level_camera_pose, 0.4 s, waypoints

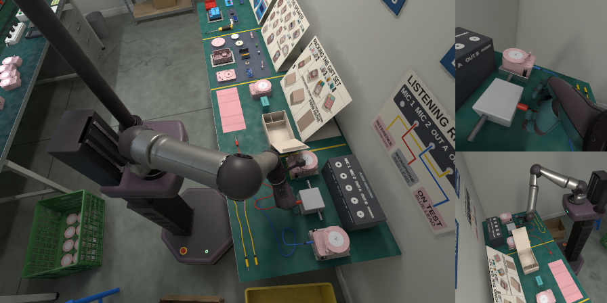R 166 932 272, 38 93 3, 10 0 -100, 16, tips 17 25 107, 17 69 108, 6 44 74, -10 40 66, -22 40 59. Base. Camera 997, -10 87 49, 99 11 0
R541733318538593503510500400016t500500500i500500500m500500500r500500500l500500500 B500500500

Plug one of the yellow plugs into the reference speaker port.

R516725290541591488473500404016t500499500r500500499
